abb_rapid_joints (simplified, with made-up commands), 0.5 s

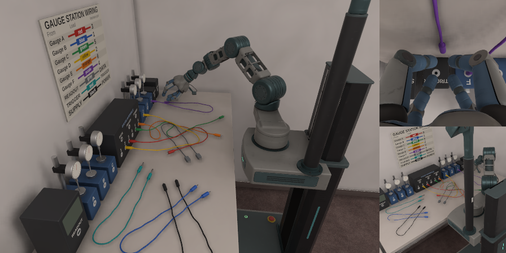R joints 87 -40 49 83 -35 10 -76, 602 -452 915, 75 4 -66, 43 73 53, 33, tips 0 -26 157, 26 0 158, 0 26 158, -26 0 158. Torso joints 590. Base. Camera 287 956 1566, 11 -85 -52, -99 -13 0
MoveAbsJ [87.0,-40.3,49.1,83.1,-35.4,9.7,-76.3], v10, fine, tool0;
g_MoveTo 33.0;
Set_thumb [0.0,-25.9,157.3];
Set_index [26.0,0.0,157.7];
Set_middle [0.0,26.0,157.7];
Set_ring [-26.2,0.0,157.7];
Set_torso [589.6];
Set_base [0.0,0.0,0.0];

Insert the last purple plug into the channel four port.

MoveAbsJ [86.8,-40.2,49.7,83.1,-35.1,8.9,-76.5], v10, fine, tool0;
g_MoveTo 33.4;
Set_thumb [0.0,-25.8,158.0];
Set_index [26.8,0.0,157.7];
Set_middle [0.0,25.9,157.8];
Set_ring [-26.4,0.0,157.8];
